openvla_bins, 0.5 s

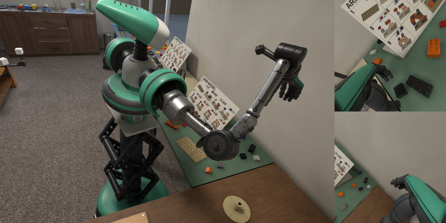R 404 -45 723, -11 79 61, 83 -26 49, 96, tips 15 -12 123, 21 106 124, 4 106 125, -13 107 122, -28 104 102. L 3 -131 1538, -11 79 61, -99 -9 -5, 56, tips 15 -11 124, 24 -82 125, 6 -83 125, -10 -40 66, -21 -39 60. Base. Camera 884, 11 -79 -60

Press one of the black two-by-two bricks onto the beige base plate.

128 128 128 128 128 128 255 128 128 128 128 128 128 128 128 128 128 128 128 128 128 128 127 150 142 126 127 130 150 128 128 128 128 128 128 128 128 128 128 128 128 128 128 128 128 128 128
